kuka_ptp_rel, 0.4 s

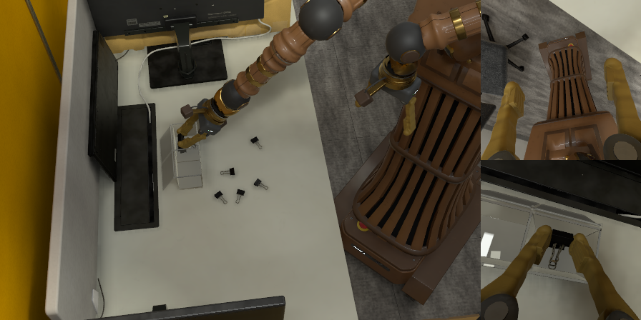R joints 99 2 -28 76 11 9 35, 593 -491 59, 48 -46 -74, -69 -72 0, 24. L joints 147 -11 41 84 -16 -64 48, 428 -44 363, 0 0 -100, 0 -100 0, 100. Torso joints 404. Camera 1181 214 1373, -40 -35 -85, -63 77 -2

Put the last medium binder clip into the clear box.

R: PTP_REL {A1 0.09, A2 0.04, A3 0.09, A4 -0.02, A5 -0.11, A6 -0.15, A7 -0.06}
R: GRIP(39.1)
